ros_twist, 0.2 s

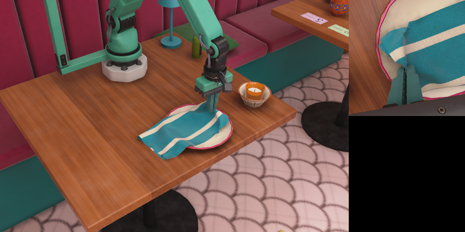R 428 70 806, 0 0 -100, -5 -100 0, 3. Camera 1139 -616 1578, -62 46 -64, 60 80 1

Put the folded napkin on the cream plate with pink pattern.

twist: {linear: {x: 0.001, y: 0.034, z: -0.044}, angular: {x: 0.00, y: 0.00, z: 0.00}}
gripper: {position: 0.005}
